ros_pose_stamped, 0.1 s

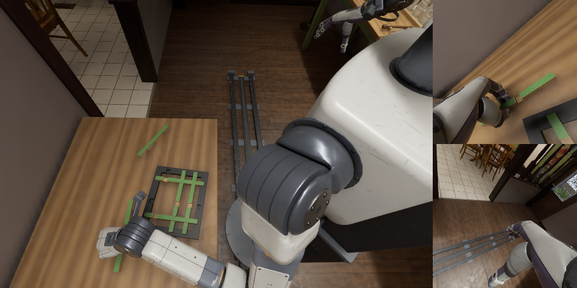R 338 -465 279, 0 0 -100, 100 0 0, 96, tips 15 -12 123, 21 106 124, 4 106 125, -13 107 122, -28 104 102. L 294 527 21, 0 0 -100, -64 -76 0, 8, tips 16 -37 123, 24 -60 125, 6 -60 124, -10 -40 61, -21 -39 55. Base. Camera 64 362 733, 38 -35 -86, -64 -76 3
right_pose: {position: {x: 0.3375, y: -0.4649, z: 0.2789}, orientation: {x: 0.707, y: 0.707, z: 0.000, w: 0.000}}
right_gripper: {position: 0.0960}
right_thumb: {thumb_x: 0.0150, thumb_y: -0.0120, thumb_z: 0.1231}
right_index: {index_x: 0.0211, index_y: 0.1056, index_z: 0.1242}
right_middle: {middle_x: 0.0040, middle_y: 0.1062, middle_z: 0.1253}
right_ring: {ring_x: -0.0125, ring_y: 0.1067, ring_z: 0.1216}
right_little: {little_x: -0.0281, little_y: 0.1044, little_z: 0.1022}
left_pose: {position: {x: 0.2943, y: 0.5266, z: 0.0210}, orientation: {x: 0.939, y: -0.343, z: -0.001, w: 0.001}}
left_gripper: {position: 0.0085}
left_thumb: {thumb_x: 0.0157, thumb_y: -0.0369, thumb_z: 0.1226}
left_index: {index_x: 0.0238, index_y: -0.0604, index_z: 0.1247}
left_middle: {middle_x: 0.0060, middle_y: -0.0605, middle_z: 0.1240}
left_ring: {ring_x: -0.0099, ring_y: -0.0402, ring_z: 0.0614}
left_little: {little_x: -0.0207, little_y: -0.0392, little_z: 0.0553}
base: {forward: 0.0000, left: 0.0000, turn_left: 0.000}

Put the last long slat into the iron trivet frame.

left_pose: {position: {x: 0.2943, y: 0.5266, z: 0.0222}, orientation: {x: 0.939, y: -0.343, z: -0.001, w: 0.001}}
left_gripper: {position: 0.0000}
left_thumb: {thumb_x: 0.0176, thumb_y: -0.0577, thumb_z: 0.1138}
left_index: {index_x: 0.0217, index_y: -0.0488, index_z: 0.1207}
left_middle: {middle_x: 0.0051, middle_y: -0.0490, middle_z: 0.1191}
left_ring: {ring_x: -0.0099, ring_y: -0.0408, ring_z: 0.0587}
left_little: {little_x: -0.0207, little_y: -0.0393, little_z: 0.0534}
base: {forward: -0.0001, left: 0.0001, turn_left: 0.000}
